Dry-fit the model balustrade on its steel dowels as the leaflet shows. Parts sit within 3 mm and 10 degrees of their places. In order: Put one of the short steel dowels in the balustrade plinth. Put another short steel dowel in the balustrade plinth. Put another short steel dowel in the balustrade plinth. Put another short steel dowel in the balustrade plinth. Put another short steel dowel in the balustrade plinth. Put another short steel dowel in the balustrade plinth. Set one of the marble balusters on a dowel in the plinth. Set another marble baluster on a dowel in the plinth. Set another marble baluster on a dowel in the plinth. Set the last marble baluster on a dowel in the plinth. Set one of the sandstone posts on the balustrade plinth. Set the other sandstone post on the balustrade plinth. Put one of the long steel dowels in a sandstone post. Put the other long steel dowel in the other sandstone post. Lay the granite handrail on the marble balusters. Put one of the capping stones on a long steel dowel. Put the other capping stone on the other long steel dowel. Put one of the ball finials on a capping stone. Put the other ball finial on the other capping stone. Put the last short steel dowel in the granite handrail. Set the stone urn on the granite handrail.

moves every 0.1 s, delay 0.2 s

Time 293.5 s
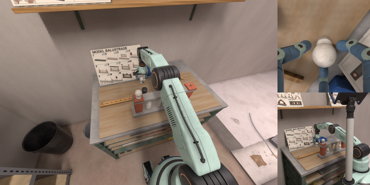C549 R512650418500600500476500597048t500469647i527516647m472516647e533574335 E486550

Rt500506500i495497500m505497500
Rt500502499i498499499m502499499
Rt500505497i494496497m506497497
Rt500509496i489494495m510494495
Rt500510496i488493495m511494495
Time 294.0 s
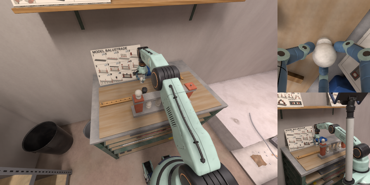C549 R512650418500600500476500597039t500474648i524514648m476514647e533574335 E486550

Rt500509497m510494496
Rt500506498i492495497m507496498
hold
hold
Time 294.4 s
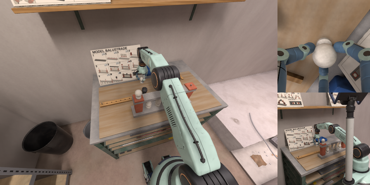C549 R512650418500600500476500597037t500475646i524514647m477513646e533574335 E486550

R500497500
R500493500
R501488500
R502484499
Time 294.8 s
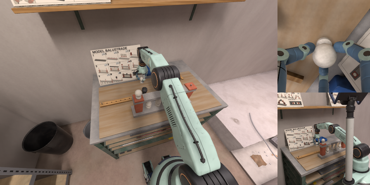C549 R512649418500600500476500597037t500475647i524514647m476513647e533574335 E486550

R506479497
R511475494t500507497i490495496m510495496
R517471489t500508497i489494496
R521469486m511494495
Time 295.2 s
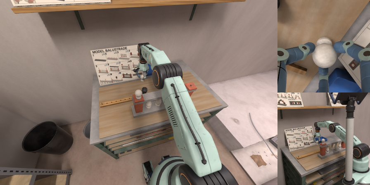C549 R514642417500600500476500597037t500475647i524514647m476513647e534570334 E486550

R526470483m511494496
R529474481
R531477480
R532479479
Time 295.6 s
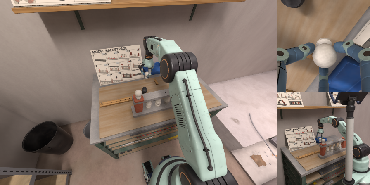C549 R525628410500600501476499597037t500475646i524514647m477513646e540551325 E486550

R533479479
R533479479
R533479479
R533479478
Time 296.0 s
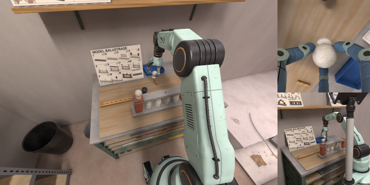C549 R539619401500600501476499597037t500475646i524514647m477513646e547538316 E486550

R533478478
R532477479
R533478479
R533480479
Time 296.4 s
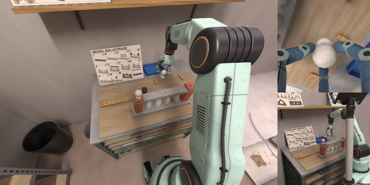C549 R552611392500600501476499597037t500475646i524514647m477513646e551531309 E486550

R533481479
R532483479
R533486478
R533490477
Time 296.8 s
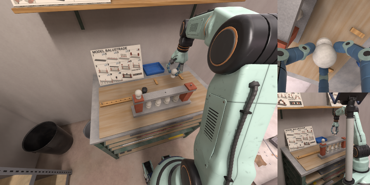C549 R568602382500600501476499597037t500475646i524514647m477513646e557522297 E486550

R533494476
R531497476
R528500479i488494496m511495496
R525501482
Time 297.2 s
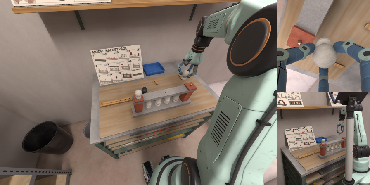C549 R582599372500600500476499597037t500475646i524513647m477513646e560518290 E486550

R518504487
R511506492
R505508496
R501507499
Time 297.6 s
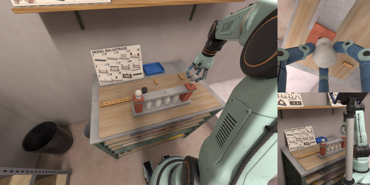C549 R590601366500600500476500597037t500475646i523513647m477513646e561517287 E486550

R500504500
hold
hold
hold
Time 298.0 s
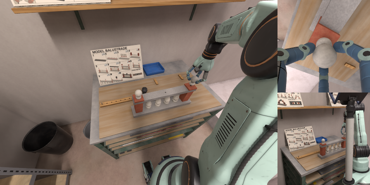C549 R591603365500600500476500597037t500475646i523513647m477513646e562517287 E486550

R500499499
hold
R499501499i488495495
R499503499
R500503500
R500503500
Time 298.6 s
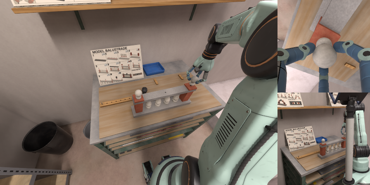C549 R590603365500600500476500597037t500475646i523514647m477513646e561517287 E486550

R500504500
R500504500
R500502500
hold
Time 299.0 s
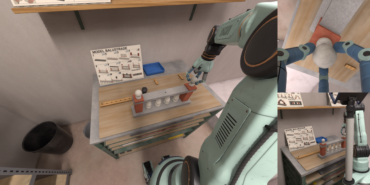C549 R590605365500600500476500597036t500475646i523514647m477513646e562517287 E486550

hold
R500501500
R500503500
R500504500
R500503499
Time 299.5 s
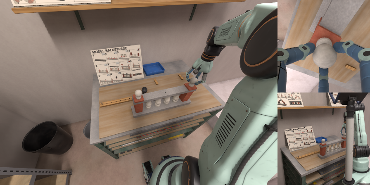C549 R590606365500600500476500597036t500475646i523514647m477513646e562517287 E486550

hold
hold
hold
Rt500504499i494498498m506497498
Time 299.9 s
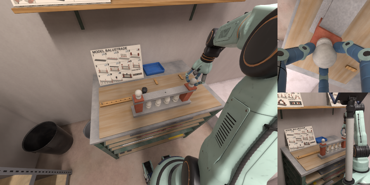C549 R590607365500600500476500597036t500475646i523514646m477513646e562517287 E486550

R500500500t500500501i499500500m501500500
Rt500498500i502501500m498501500
Rt500496500i503502500m496502500
Rt500489499i509505500m491505500
Rt500486500i511506500m490506500
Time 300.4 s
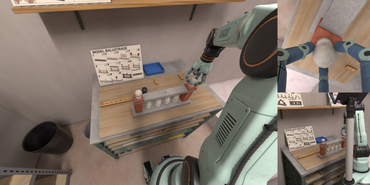C549 R590607365500600500476500597041t500473647i525515647m475514647e562517287 E486550

Rt500490500i508504500m493504500
Ri503502500
hold
hold
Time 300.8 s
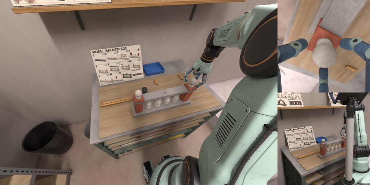C549 R590607365500600500476500597064t500460647i535520647m466520647e562517287 E486550

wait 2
R500496500
R500491500
R500483500
R498478500
R491478500
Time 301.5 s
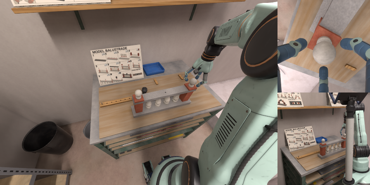C549 R590604365500600500476500597064t500460647i535520647m465520647e562517287 E486550

R482482501
R468489502
R456496503t500501500m501500500
R449500503
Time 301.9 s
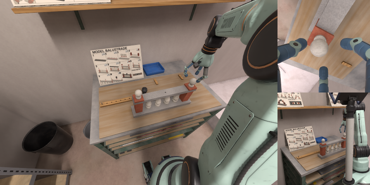C549 R582595365500600500476500597064t500460647i534520647m465520647e558515283 E486550

R448500503i499499500
R449500500t500504499i494497499m505497499
R448500498t500504500i496498500m504498500
R448500497t500503499i496498499m504498499
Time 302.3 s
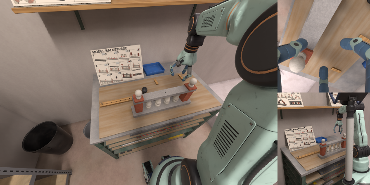C549 R563595366501600500476500597062t500461647i534520647m466520647e555515282 E486550

R448500498t500503500i497498500m503498500
R448500498i497498499m503498499
R447500498t500505499i493496498m507496498
R449499498t500499500i500499500m500500501
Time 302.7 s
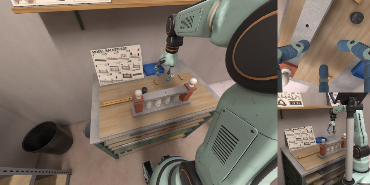C549 R540595365501600500476500597052t500465646i529517646m471517646e550514281 E486550

R449500498t500503500i497498500m503498500
R449500499t500503501i499499501m501499501
R449500499i497499501m503498501
R449501498t500504501i497499501m503498501
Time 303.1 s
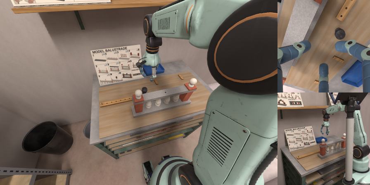C549 R518595364501600500476500597045t500468646i526515646m474515646e545516283 E486550

R450502497t500501500i499499500m501499500
R450506497t500506499i494496498m506496498
R451511497t500502499i498499499m503499499
R454517497t500505498i494497498m506497498
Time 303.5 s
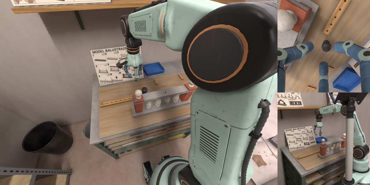C549 R495596364501600500476500597038t500472647i523513646m477513647e537519288 E486550

R455523496t500501500i500500501m500500501
R457529494t500503499i496498499m504498499
R459532493t500499501i501501501m499500501
R460532493t500503500i496498499m504497499
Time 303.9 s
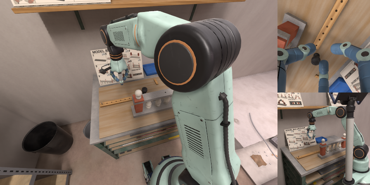C549 R475604362501600500476500597030t500476645i519511645m481511646e527524293 E486550

R460531493t500499501i500500501m500500501
R459532494i502501501m497502501
R459532494
R460532494
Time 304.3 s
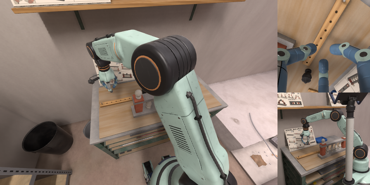C549 R457618359501600500476500597026t500477646i518510646m483510646e516532298 E486550

R462531495
R468531496
R475531496
R485528497
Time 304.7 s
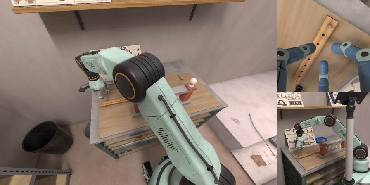C549 R440632357501600500476500597032t500476646i520512646m479512647e504543301 E486550

R493524499
R498521499
R500518500
R501518500
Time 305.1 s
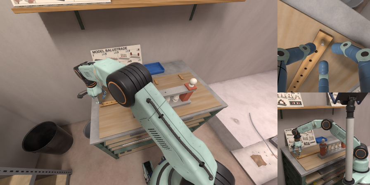C549 R435643356500600500476500597032t500476646i520512646m479512647e498552303 E486550

R501518500
R501514500
R500510500
R500506500
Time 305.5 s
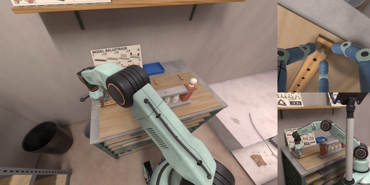C549 R435652355500600500476500597032t500476646i520512646m479512647e496555304 E486550

hold
hold
R502500498t500504500i496498500m504498500
R503500497
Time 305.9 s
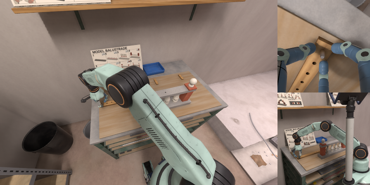C549 R435653355500600500476500597032t500476646i520512646m479512647e496556305 E486550

Rt500504500i496498500m504498500
Rt500504500i496497500m504497500
Rt500504500i496498500m504497500
Rt500504500i496497500m504497500
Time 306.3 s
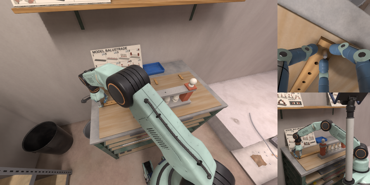C549 R436653355500600500476500597022t500481646i516510646m483510647e497554304 E486550

Rt500504500i496498500m505498500
Rt500504500i496497500m505498500
Rt500504500i496498500m505498500
Rt500504500i496497500m505497500
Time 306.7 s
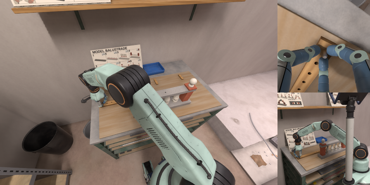C549 R436653355500600500476500597011t500486646i511507647m488507647e497554304 E486550

Rt500504501i495497500m505497500
Rt500504500i500500499m501499499
Rt500501499i496498498m504498498
Rt500504497i492496495m508495495
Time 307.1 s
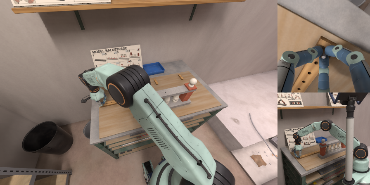C549 R435653355500600500476500597006t500489647i510505648m491505648e497554304 E486550

Rt500506496i489494494m510494494
Rt500505497i491495495m508495495
hold
hold
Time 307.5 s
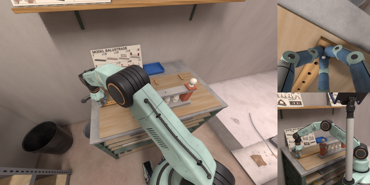C549 R436653355500600500476500597004t500490646i509505647m492505647e497554304 E486550

Rm507496496
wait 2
R500496500
R500492500
R500488500
R500486500
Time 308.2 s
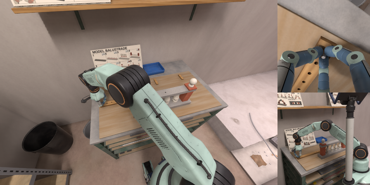C549 R436653355500600500476500597004t500490646i509505647m492505647e497554304 E486550

R500482500
R501477500
R506471501
R514467502
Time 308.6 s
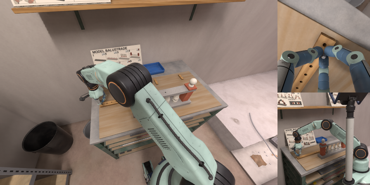C549 R436645355500600500476500597004t500490646i509505647m492504647e498551303 E486550

R525468504
R534468506
R539468507
R541469508t500506497m508496495
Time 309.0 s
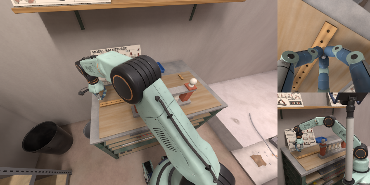C549 R443632356500600500476500597004t500490646i509505647m492504647e507541300 E486550

R540470508i490495495m509496495
R539469508t500507497i489494494m510495495
R538470507
R539471507
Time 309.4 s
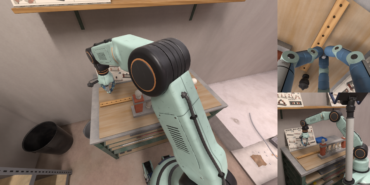C549 R459620359499600500476500597003t500490646i509505647m492505646e516533298 E486550

R541472506m510494494
R543474504
R544479502
R546485500
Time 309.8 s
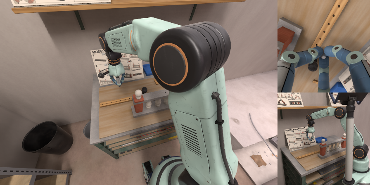C549 R478605362499600500476500597003t500490646i509504647m493505647e529523292 E486550

R548491498
R548495496i489496495m508495495
R549497495t500507496i488495494m509494494
R551497494
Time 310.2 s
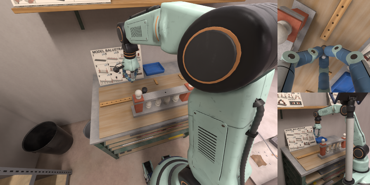C549 R496600362499600500476500597003t500490646i509504647m493505647e537519287 E486550

R551499494
R551502494
R550506492
R548509490
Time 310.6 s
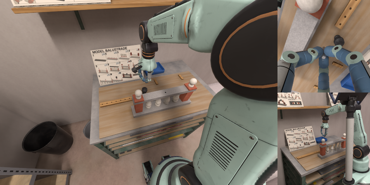C549 R518599359499600500476500597003t500490646i509504647m492504646e545514280 E486550

R544510490
R538511491
R526515493
R515517496
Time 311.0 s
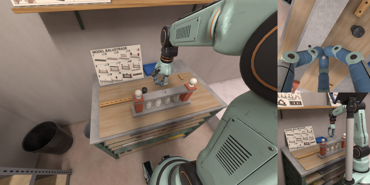C549 R539602355499600500476500597003t500490646i509504647m492504646e550512274 E486550

R507516499t500506497i490496494m508496495
R502513500t500504498i492497496m506497497
R500511500
R500508500
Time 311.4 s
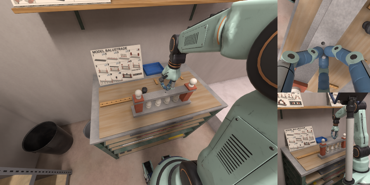C549 R547609353500600500476500597003t500490646i509504647m492505646e551512274 E486550

R501505499
hold
hold
hold
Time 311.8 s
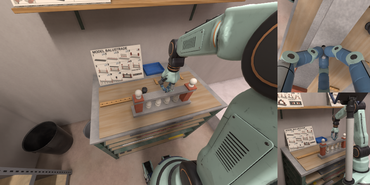C549 R547613353500600500476500597004t500490646i509505647m492505647e551512275 E486550

R499501501
R500502502
R500504502
R500505500
R500505499
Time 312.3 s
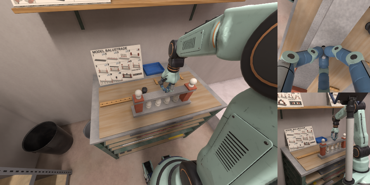C549 R547613354500600500476500597004t500490646i509505647m492505647e551513276 E486550

R500505500
R500505500
R500504500
hold
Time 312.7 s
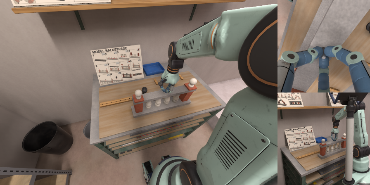C549 R547616354500600500476500597004t500490646i509505647m492505647e551513277 E486550

hold
hold
Rt500502499i496498498m504498498
Rt500499500i499500500m501500500
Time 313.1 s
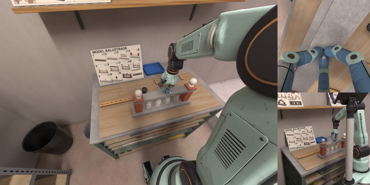C549 R547616354500600500476500597004t500490646i509505647m492505647e551513277 E486550

Rt500498500i502501500m498501500
Rt500496500i503502500m496502500
Rt500489500i510506499m490506499
Rt500486500i513508499m486508499
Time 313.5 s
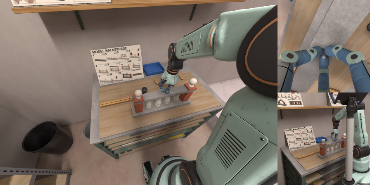C549 R547616354500600500476500597008t500488646i510505647m490506647e551513277 E486550

Rt500490501m489506500
Ri506504500
hold
Rt500499500
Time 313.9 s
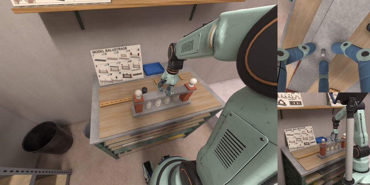C549 R547616354500600500476500597035t500475647i522513646m478513646e551513277 E486550

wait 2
R500497500
R500493500
R499485500
R497481503t500497500i503502501m497502500
R488485513
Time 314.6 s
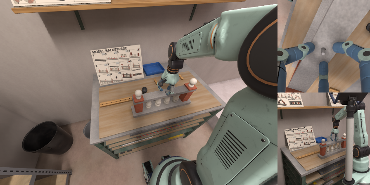C549 R547615354500600500476500597036t500474647i522513646m477513647e551513276 E486550

R477493523t500494500i505503500m495503500
R469498530t500495500i505503500m495503500
R467500532t500495500
R467500533t500494500i506503500m495503500
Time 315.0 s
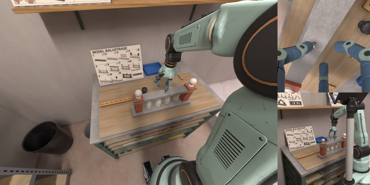C549 R540609360500600500476500597045t500469647i526515647m474515647e549515282 E486550

R468501533t500495500m496503500
R469507533t500493500i506504500m494504500
R471516530
R478529523i504502500m496502500
